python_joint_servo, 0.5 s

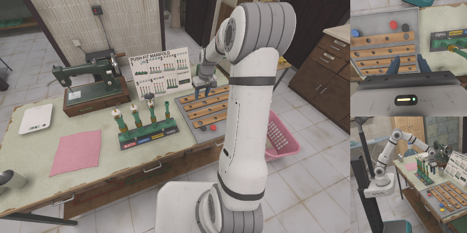R joints -2 30 102 0 49 -19, 592 17 236, -1 1 -100, -35 93 1, 48. Torso joints 580. Camera -1 151 805, 62 1 -78, 1 -100 0
arm.servo_j([-0.030, 0.524, 1.775, 0.008, 0.849, -0.339])
arm.gripper.move(0.048)
torso.move(0.580)

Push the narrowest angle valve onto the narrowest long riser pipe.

arm.servo_j([0.168, 0.667, 1.646, 0.006, 0.836, -0.544])
